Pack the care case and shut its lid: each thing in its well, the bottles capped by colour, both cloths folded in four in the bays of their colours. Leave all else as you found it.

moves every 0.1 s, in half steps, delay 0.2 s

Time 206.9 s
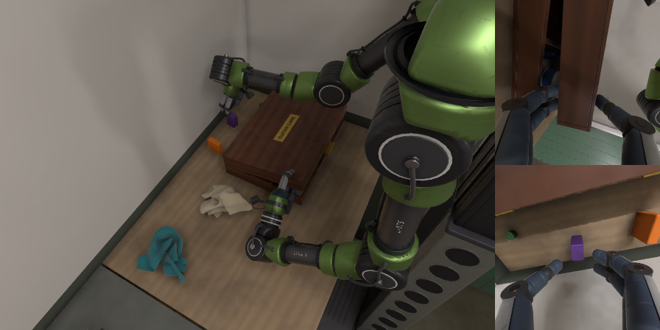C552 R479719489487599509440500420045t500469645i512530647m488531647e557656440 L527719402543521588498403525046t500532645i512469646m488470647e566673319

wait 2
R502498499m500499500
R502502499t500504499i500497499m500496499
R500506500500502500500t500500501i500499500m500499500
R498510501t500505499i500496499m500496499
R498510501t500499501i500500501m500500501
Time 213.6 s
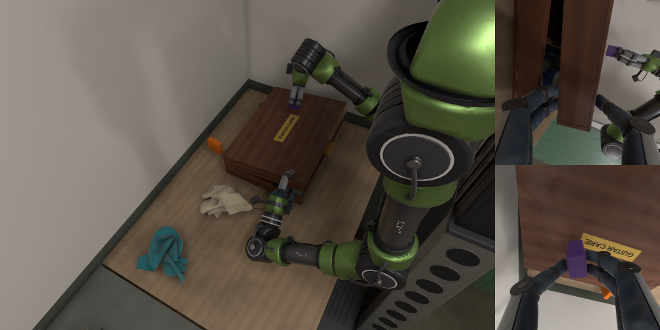C552 R536697473490599506489504401021t500480645i512518647m488518647e611674419 L527719402543521588498403525046t500532645i512469646m488470647e565673319

R601498465499492498500
R600498463499492498500
R601498461498490496500
R601500461
R599504462501498497500
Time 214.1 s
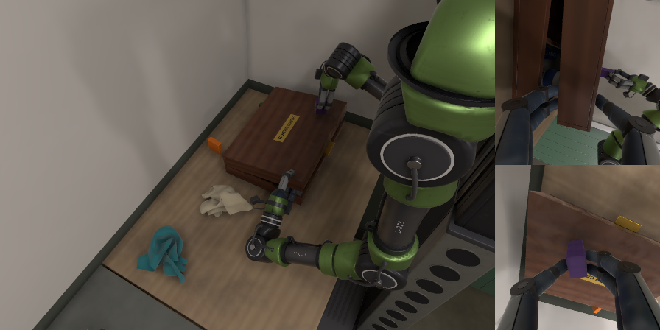C552 R558697466491599505495504400021t500480645i512518647m488518647e632670408 L527719402543521588498403525046t500532645i512469646m488470647e565673319

R591518463500508500500
R580530467501516502500
R558544478499522503500
R536550487500524504500
R516546496500520504500
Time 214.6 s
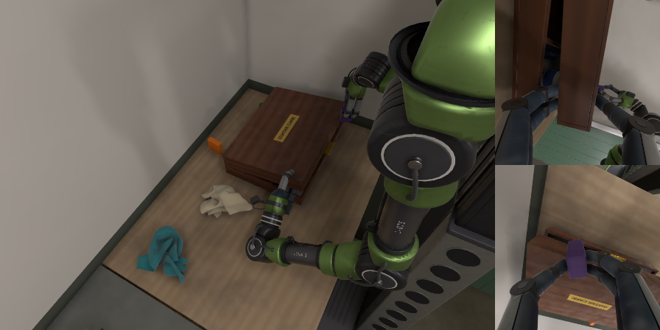C552 R578700458491600505492504400021t500480645i512518647m488518647e652659393 L527719402543521588498403525046t500532645i512469646m488470647e565673319

R508538498502516504500
R502522499501510502500
hold
Ri500487495m500487495
hold
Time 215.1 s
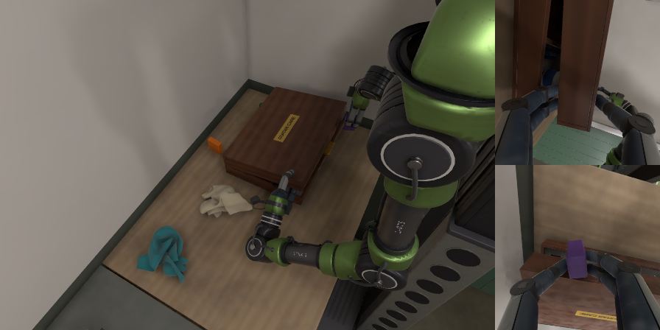C552 R581709457489599506479504402021t500480645i512518647m488518647e656655390 L527719402543521588498403525046t500532645i512469646m488470647e565673319

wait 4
R499500498
hold
hold
L496490497498502496500
L496478500496502491500
L490458503490500485500
L485444505486500480500
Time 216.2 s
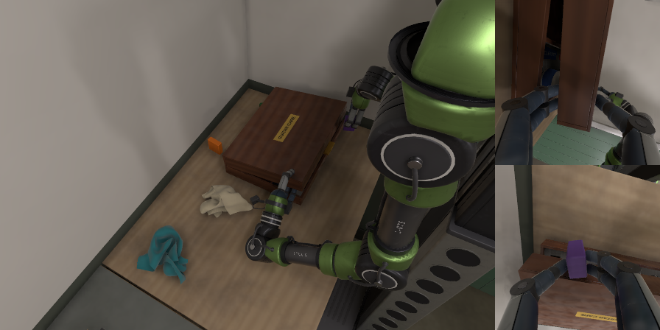C552 R581709457490599506479504402021t500480645i512518647m488518647e656656391 L527719402544521588497403525046t500532645i512469646m488470647e565673319

L479436508483500475500
L476432510484500472500
R500498500 L472432512484500472500
L470434515484500472500
L467436514484502472500
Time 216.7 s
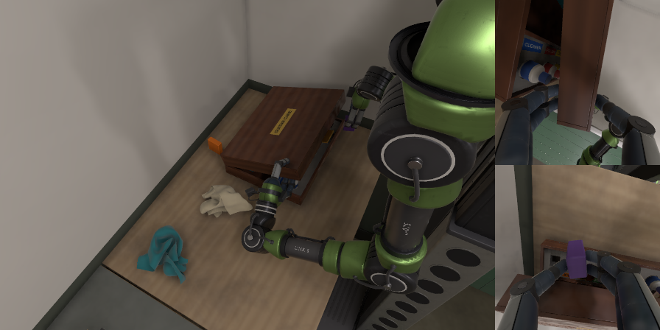C552 R581709457490599506479504402021t500480645i512518647m488518647e656656391 L523707404547522585481408534046t500532645i512469646m488470647e569672317

L463438516483500470500
L462440519483500470500
L459442521484500472500
L457444521484500472500
L456448524484500472500
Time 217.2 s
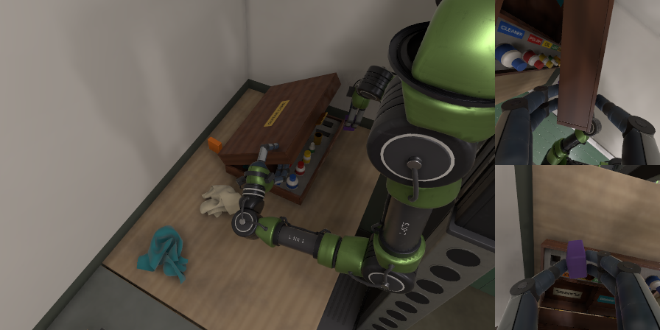C552 R581709457489599506479504402021t500480645i512518647m488518647e655656390 L516694408552522583462419545046t500532645i512469646m488469647e568673317

L453450523484500472500
L452454524484500472500
L448456526484500472500
L446458527484500472500
L445462529484500472500
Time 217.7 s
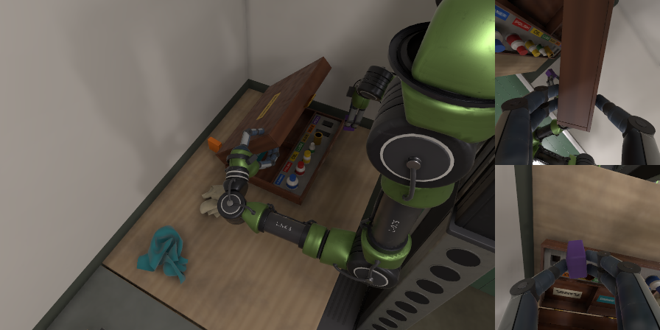C552 R581709457489599506479504402021t500480645i512518647m488518647e655656390 L507683414556520580447434554046t500532645i512469646m488470647e562674321

L445466529484502472500
L448470526485502474500
L455476522485500479500
L466482517488500486500
L477488512493500490500
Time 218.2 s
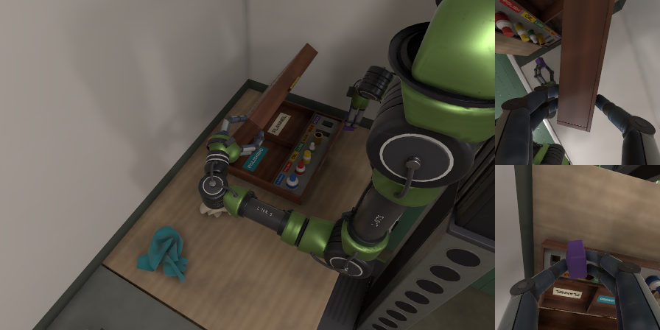C552 R581709457489599506479504402021t500480645i512518647m488518647e655656390 L496676419560517578436452560046t500532645i512469646m488470646e550674326

Rt500513496 L487494504
L494496501498500496500
hold
hold
hold
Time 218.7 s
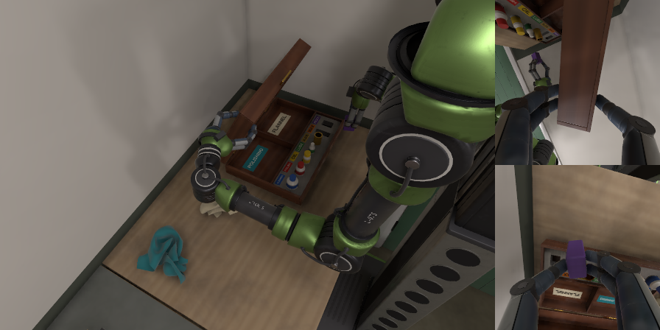C552 R581709457490599506479504402021t500480645i512517646m488518646e655656390 L491674422561516578432460562046t500532645i512469646m488470646e546674329

R496500509499506503500
R488502521499510503500
R480506537497518504500
R476508546497522504500
R475508553496524504500
R473508554496524504500
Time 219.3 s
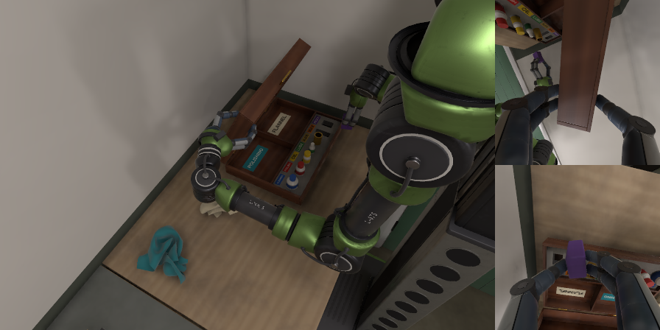C552 R580709460489599506475503403021t500480645i512517646m488518646e651658390 L491674422561516578432460562046t500532645i512469646m488470646e546674329

R473510554496524504500
R473512554497524504500
R477518547496522502500
R479526539498516501500
R485534528498510501500
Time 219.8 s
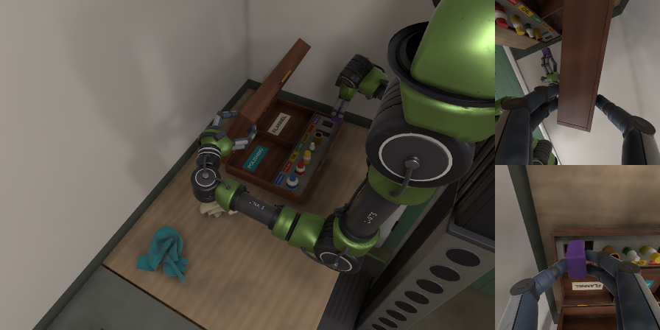C552 R573712472486599505457498410021t500480645i512517646m488518646e635666395 L491674422561516578432461562046t500532645i512469646m488470646e546674329

R487536520
R492530511
R495522507
R497512504
R500506500
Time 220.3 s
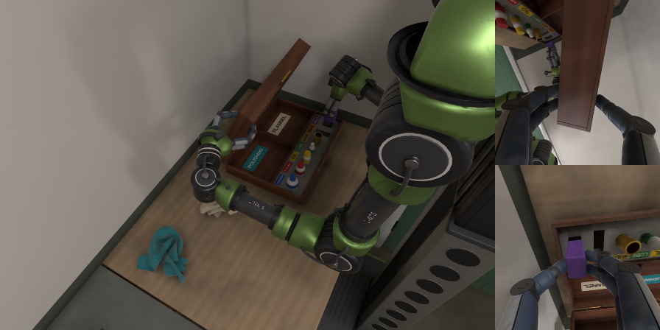C552 R569718479486599504450496414021t500480645i512517646m488518646e628670400 L491674422561516578432461562046t500532645i512469646m488470646e546674329

hold
hold
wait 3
R501500497503500501500
R499504498506500499500
R499506498
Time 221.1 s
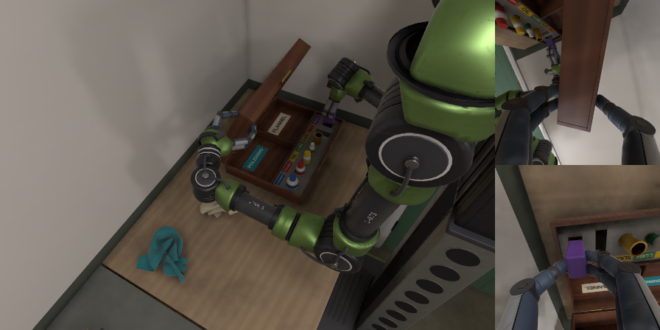C552 R569721479486599504450497414021t500480645i512517646m488518646e628670400 L491674422561516578432461562046t500532645i512469646m488470646e546674329

R501510497505500497500
R501510497
R501510497
R502510499
R502510499
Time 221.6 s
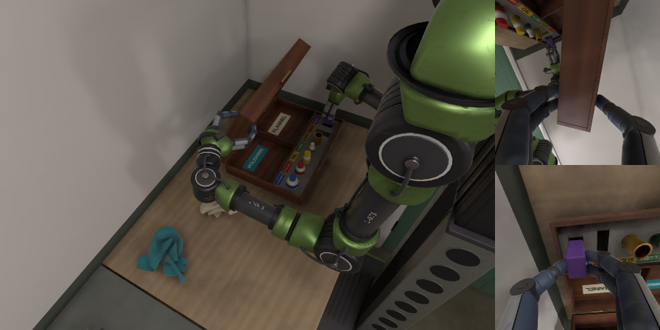C552 R569722479487599508450500414021t500480645i512517646m488518646e629669400 L491674422561516578432461562046t500532645i512469646m488470646e546674329

R502510499
R501510497
R501510497
R501510497
R502508499
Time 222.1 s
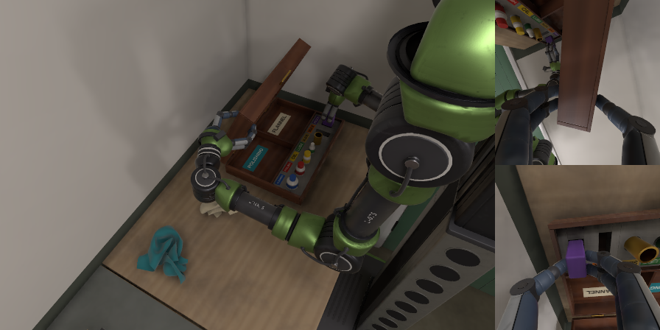C552 R569724479487599508450500414021t500480645i512517646m488518646e629669400 L491674422561516578432461562046t500532645i512469646m488470646e546674329

R502508499
R502508499
R501510497
R501510497
R501510497
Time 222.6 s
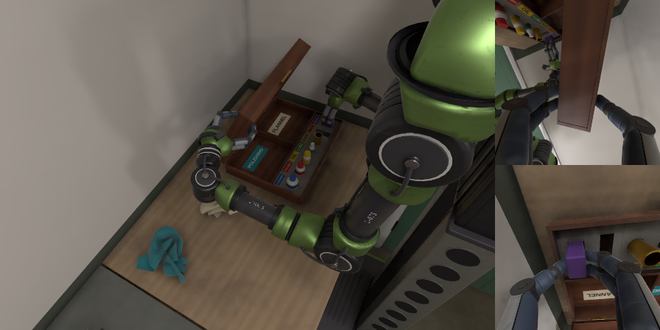C552 R569727479487599508450500414021t500480645i512517646m488518646e629669400 L491674422561516578432461562046t500532645i512469646m488470646e546674329

R502508499
R500508500
R502508499
R501510497
R501508497
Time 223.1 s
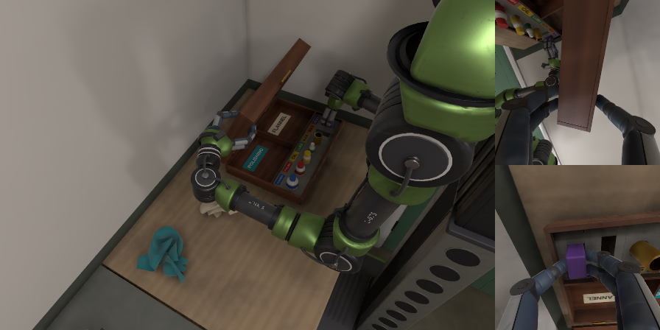C552 R569729479487599508450500414021t500480645i512517646m488518646e629669400 L491674422561516578432461562046t500532645i512469646m488470646e546674329

hold
R502502499
hold
R502498499 L502498499500500500500
hold
hold
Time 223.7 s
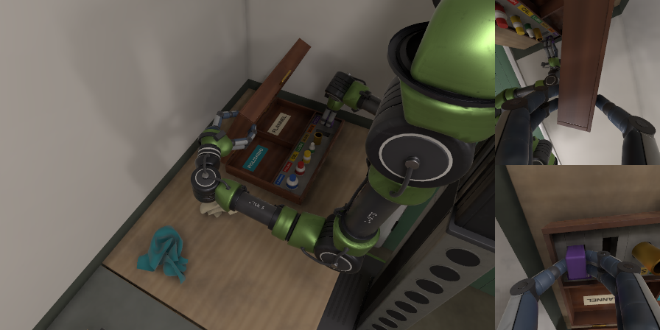C552 R569731479487599508450500414021t500480645i512517646m488517646e629669401 L491674422561516578432461562046t500533645i512469646m488470646e546674329

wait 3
R501500497t500512496i500490497m500490497
Rt500505499i500496499m500496499
Rt500499500i500501500m500501500
Rt500498500i500502500m500502500 L501500497
Rt500497500i500503500m500503500
Rt500497500i500504500m500504500
Rt500497500
Rt500499500i500503500m500503500
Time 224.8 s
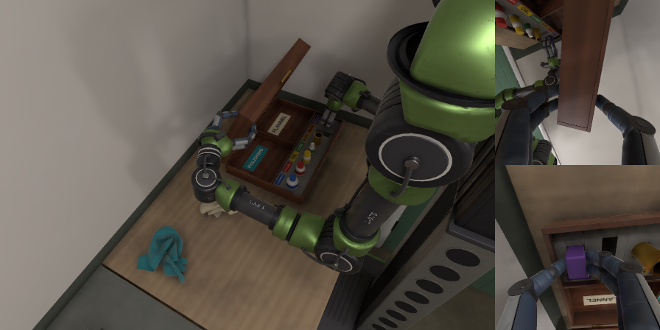C552 R568731479487599508450500414027t500476645i512520647m488520647e629669401 L491674422561516578432461561046t500533645i512469646m488470646e546674329

Ri500502500m500502500
Ri500502500
Rm500501500
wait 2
R504480498
R504460496
R510440488500496500500
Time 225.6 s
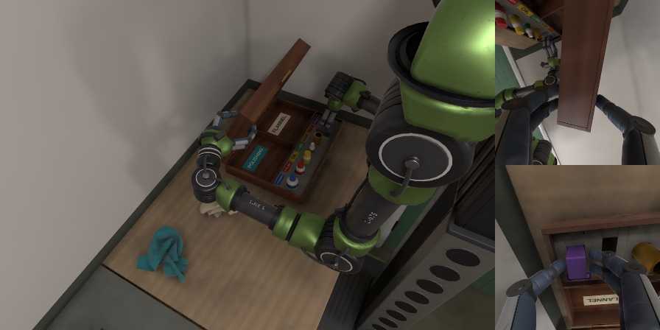C552 R569731479487599508450500414033t500475645i512524647m488524647e629669401 L491674422561516578432461561046t500533645i512469646m488470646e546674329

R514432479500492500500
R522434464499486498500
R530444449501480497500
R536452437503474496500
R539460429503470496500
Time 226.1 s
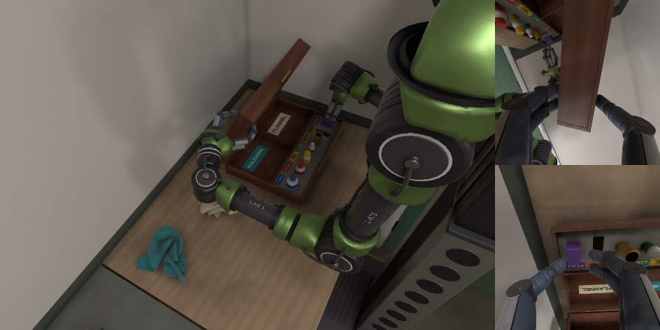C552 R571718475487599507454500411033t500475645i512525647m488524647e633668398 L491674422561516578432461561046t500533645i512469646m488470646e546674329

R539466431502470495500
R536470437500474496500
R529476450501480497500
R521482462499484498500
R513490478
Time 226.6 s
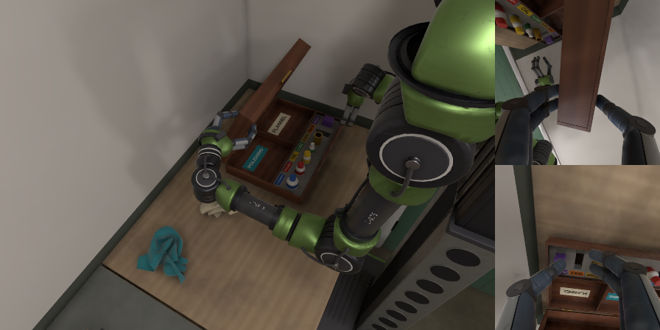C552 R579710461489599506474503404033t500475645i512525647m488524647e649659390 L491674422561516578432460561046t500533645i512470646m488470646e546674329

R505496488500496500500
hold
hold
hold
L508502494502502504500
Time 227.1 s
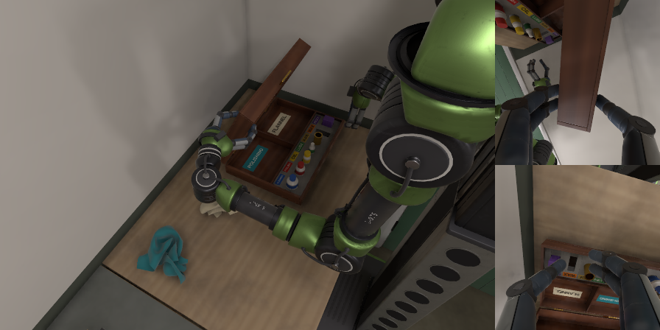C552 R581708457489599506479503402033t500475645i512525647m488524647e655655389 L491674422561516578432460561046t500533645i512469646m488470646e546674329

L517504489504502509500
L531512482507500514500
L542518477511500521500
R502498499 L550526471514500524500
L552530470514502524500
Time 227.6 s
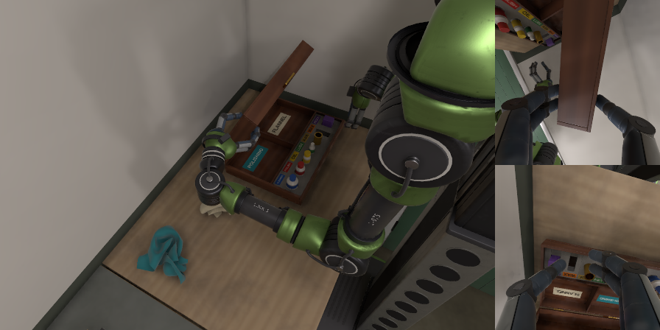C552 R581708457489599506479503402033t500475645i512525647m488524647e655655389 L494675421560517578433456560046t500533645i512469646m488470646e548674327

L550532471514502524500
L547532474513502527500
L546534475513502527500
L546536475515502526500
L544540476514502524500
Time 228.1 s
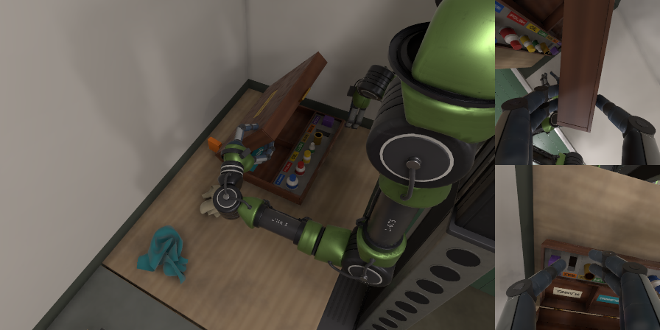C552 R581708457489599506479503402033t500475645i512525647m488524647e655655389 L505682415556520581444437554045t500532645i512469646m488470646e559674322

L540542478514502524500
L538544479513502525500
L538546479513502527500
L537548479513502527500
L535550480513502527500
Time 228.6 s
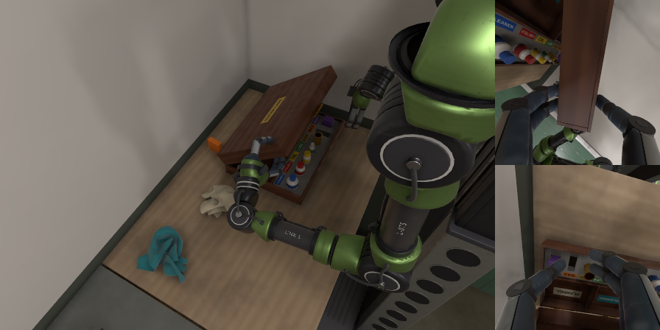C552 R581708457489599506479503402033t500475645i512525647m488524647e655655389 L514691409552521583458422546045t500532645i512469646m488470646e566673318

L533552481513502525500
L530554483513502525500
L528554484513502525500
L527556487513502527500
L523558488513500527500
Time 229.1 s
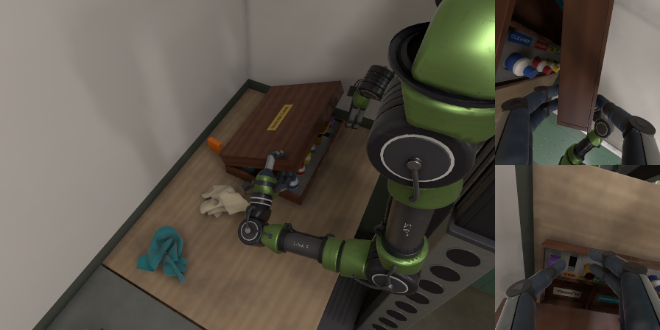C552 R581708457489599506479503402033t500475645i512525647m488524647e655655389 L521701406548521585472412538045t500532645i512469646m488470646e570672317

R500500500 L521558489513500525500
L518554491512500523500
L514546493508502521500
L509536496506502517500
L505524497504502512500
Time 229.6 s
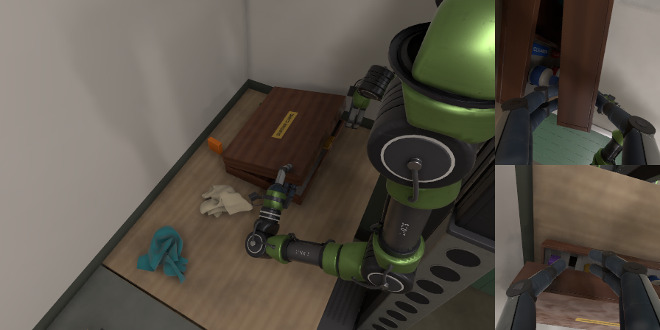C552 R581708457489599506479503402033t500475645i512525647m488524647e655655389 L526715403543520588491404527045t500532645i512469646m488470646e568673318

L504514498
hold
hold
hold
hold
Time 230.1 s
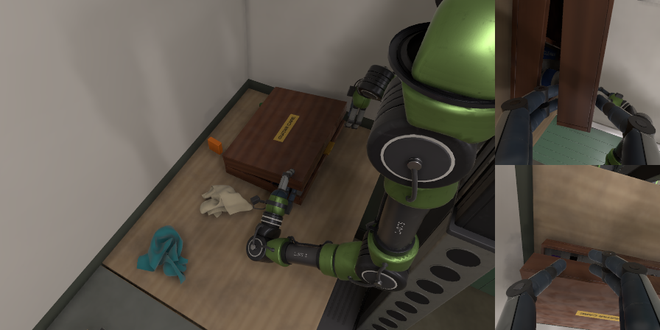C552 R581708457489599506479503402033t500475645i512525647m488524647e655655389 L527719402543520588497403524045t500532645i512469646m488470646e565673319

hold
hold
L499500503
L499500503499500503500
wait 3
R494486501499492498500t500497500i500502500m500503500
R483470502500486496500
R466458504499480494500i500502500m500502500
R451456504499480494500
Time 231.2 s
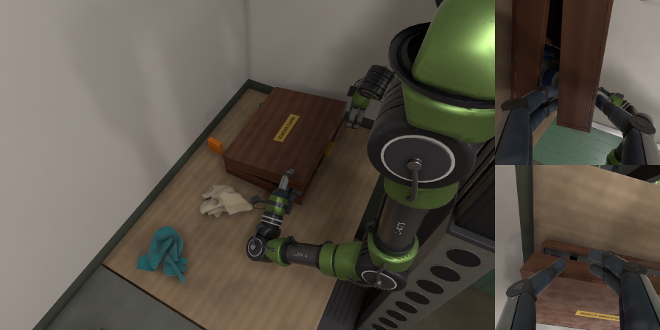C552 R581708457489599506480503402034t500474645i512525647m488525647e655655389 L527719402543521588498403524045t500532645i512469646m488470646e565673319

R429466506498484496500
R412478508500492500500
R402490509
R398494511
R398496511
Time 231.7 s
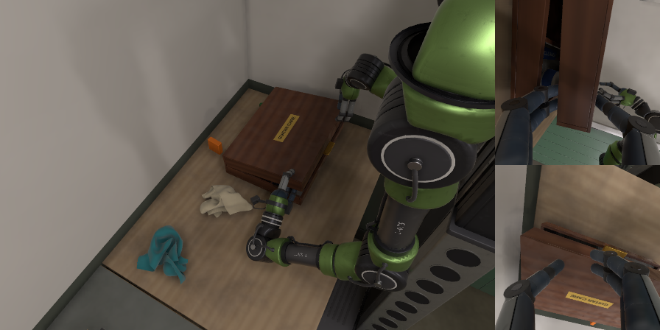C552 R572700458492600504492504400038t500472645i512527647m488527647e648663401 L527719402543521588498403524045t500532645i512469646m488470646e565673319

R396496512501502502500
R397498509501506502500
R397500504500510504500
R396504498500516504500
R397506495500520504500
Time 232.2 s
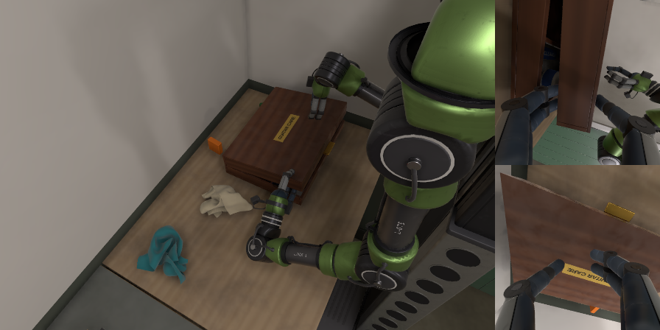C552 R547699461491599505491504400038t500472645i512527647m488527647e627672414 L527719402543521588498403524045t500532645i512469646m488470646e565673319

R398508493500522504500
R400510492498524505500
R399512490498524505500
R399512490498524505500
R397512491500524504500
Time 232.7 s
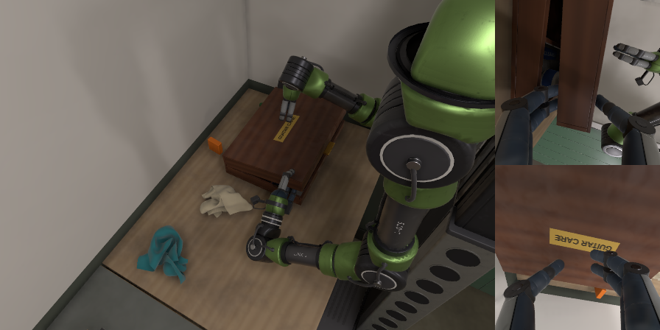C552 R524701460489599506477504403038t500472645i512527647m488527647e606674421 L527719402543521588498403524045t500532645i512469646m488470646e565673319

R398510493500524504500
R399510490500524504500
R399510490499524507500
R401512489499524507500
R402510491498524505500
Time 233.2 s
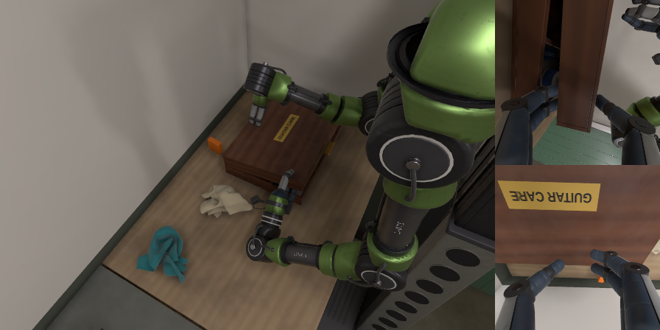C552 R501704458488599508459503409038t500472645i512527647m488527647e584671424 L527719402543521588498403524045t500532645i512469646m488470646e565673319

R400510492500524504500
R400512492500522504500
R409524492500518504500
R420538495500514504500
R437552500
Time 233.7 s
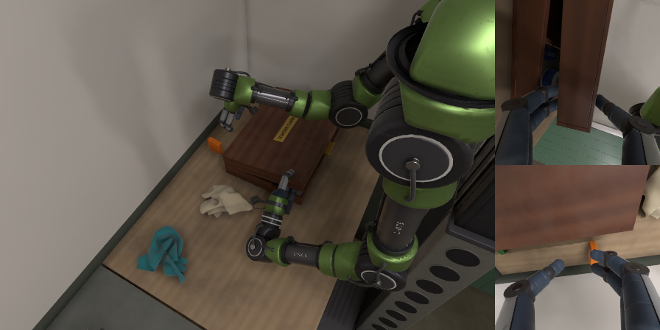C552 R481706457486598510444501417038t500472645i512527647m488527647e562662426 L527719402543521588498403524045t500532645i512469646m488470646e565673319

R452558502499504503500
R468552503
R479540502
R489522501
hold
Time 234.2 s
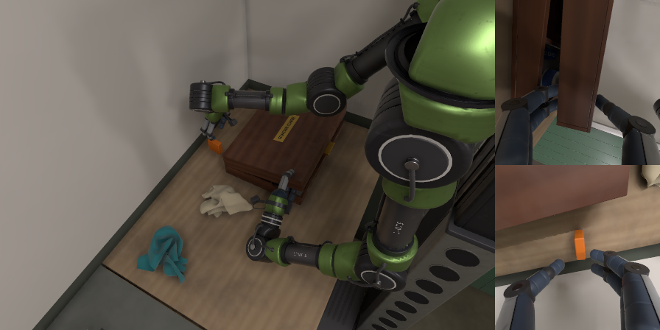C552 R465717456485598512438500422038t500472645i512527647m488527647e547651427 L527719402543521588498403524045t500532645i512469646m488470646e565673319

hold
R503498501
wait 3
R504500503
hold
hold
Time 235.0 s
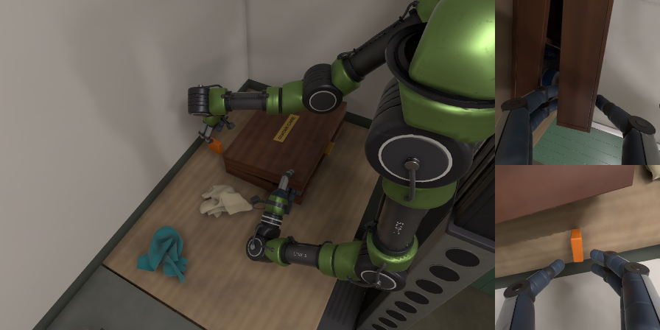C552 R463720456485598511438500422038t500472645i512527647m488527647e545650427 L527719402543521588498403524045t500532645i512469646m488470646e565673319

R503498501
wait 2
R503502501
R503506501
R503510501
R502512499
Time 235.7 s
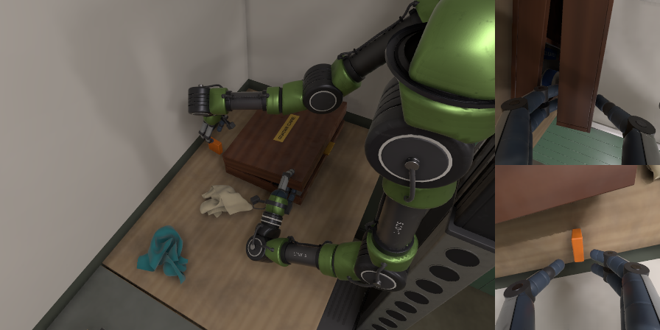C552 R463720457485598511438500422038t500472645i512527647m488527647e545650427 L527719402543521588498403524045t500532645i512469646m488470646e565673319

R504512498
R504512498
R502512499
R502512499
R502512499
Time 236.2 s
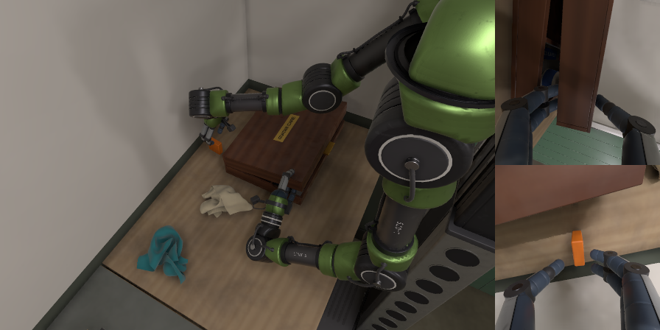C552 R464723456485598511438500422038t500472645i512527647m488527647e545649427 L527719402543521588498403524045t500532645i512469646m488470646e565673319

R502512499
R503514501
R501514502503500501500
R501514502
R500512500
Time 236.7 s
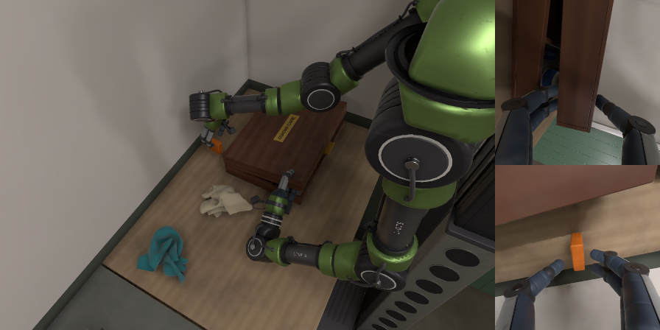C552 R463726456485598511438500422038t500472645i512527647m488527647e544648427 L527719402543521588498403524045t500532645i512469646m488470646e565673319

R500512500
R500512500
R503512501
R503512501
R503510501
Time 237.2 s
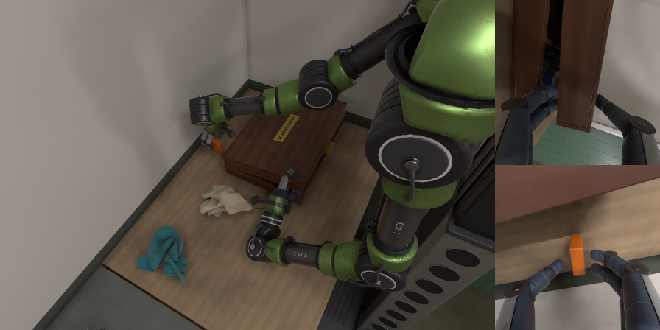C552 R463729456485598513438500422038t500472645i512527647m488527647e542646427 L527719402543521588498403524045t500532645i512469646m488470646e565673319

R501508502
hold
hold
R503500501
hold
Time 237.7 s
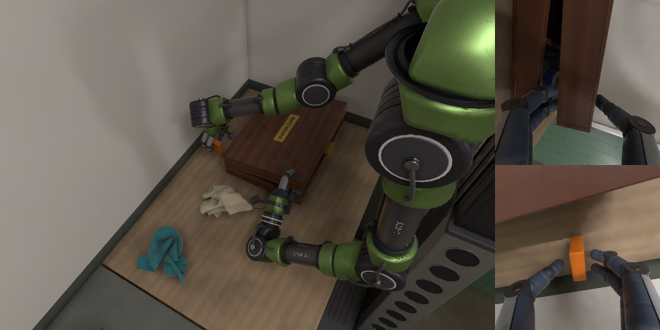C552 R463732457485598513438500422038t500472645i512527647m488527647e540644428 L527719402543521588498403524045t500532645i512469646m488470646e565673319

hold
Rt500504500i500495500m500496500
Rt500505500m500495500
Rt500505500i500495500m500495500
Rt500505500i500495500m500495500
Rt500505500i500495500m500495500
Rt500505500i500495500m500495500
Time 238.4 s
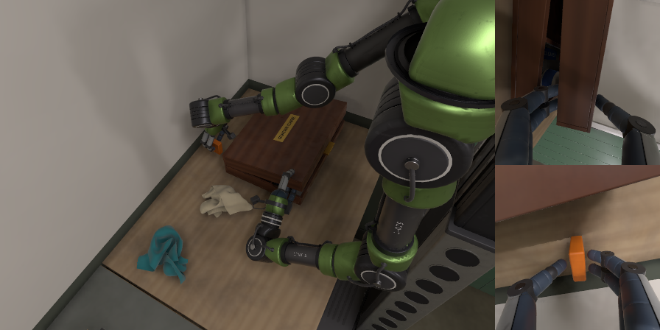C552 R463732457485598513438500422029t500476645i512522647m488523647e540644428 L527719402543521588498403524045t500532645i512469646m488470646e565673319

Rt500505500i500495500m500495500
Rt500505500i500495500m500495500
Rt500501500i500499500m500499500
Rt500506498i500495498m500495498
Rt500511495i500491496m500491496
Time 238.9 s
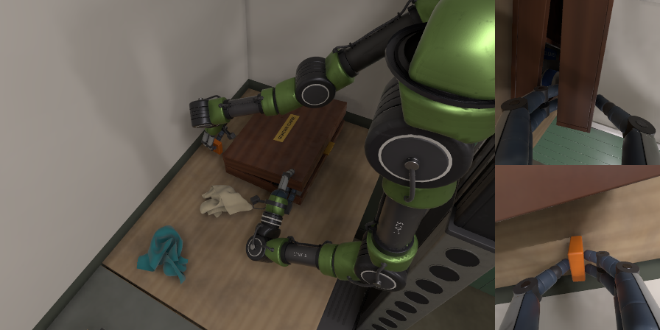C552 R463732457485598513438500422017t500482646i512517647m488517647e540644428 L527719402543521588498403524045t500532645i512469646m488470646e565673319

Rt500515493i500488495m500488495
hold
Ri500488496m500488496
hold
hold
hold
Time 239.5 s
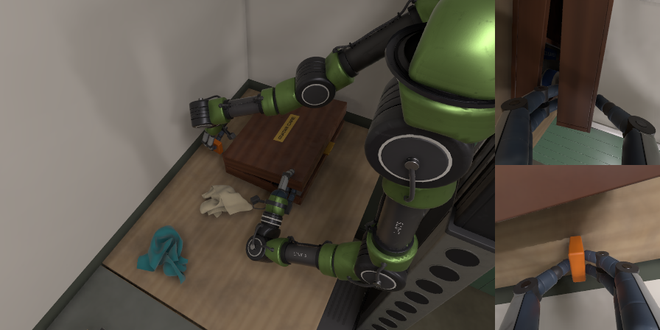C552 R463732457485598513438500422015t500484645i512516647m488516646e540644428 L527719402543521588498403524045t500532645i512469646m488470646e565673319

hold
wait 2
R504478498
R504454498
R507426496
R509408496
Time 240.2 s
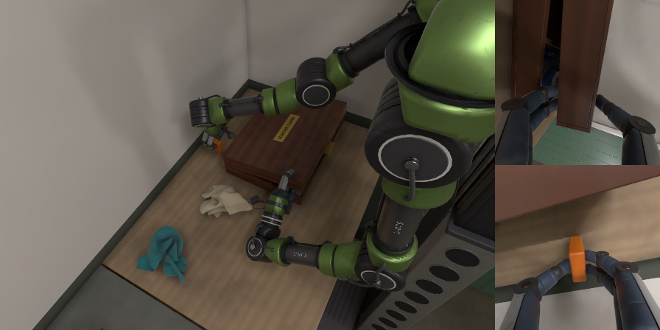C552 R463730457485598513438500422015t500484644i512516647m488516647e540645428 L527719402543521588498403524045t500532645i512469646m488470646e565673319

R510398497
R513398498499498498500
R525412505499496498500
R542430513498490496500
R568454520498486496500
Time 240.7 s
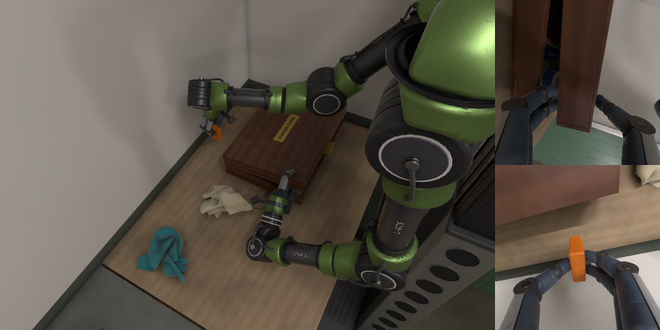C552 R464711456485598512439500421015t500484644i512516647m488516647e548652427 L527719402543521588498403524045t500532645i512469646m488470646e565673319

R587470526497480495500
R597482530498478492500
R602484534498476492500t500513495i500487495m500487495
R602486534498476492500
R602486534499476494500
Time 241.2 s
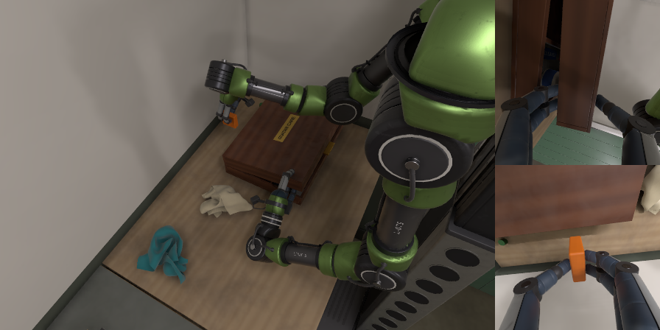C552 R478702460486599509448501415015t500484644i512516647m488516647e561661428 L527719402543521588498403524045t500532645i512469646m488470646e565673319

R601486532499476494500
R601486532499476494500
R601486532498476492500
R601488532498476492500
R601488532498476492500
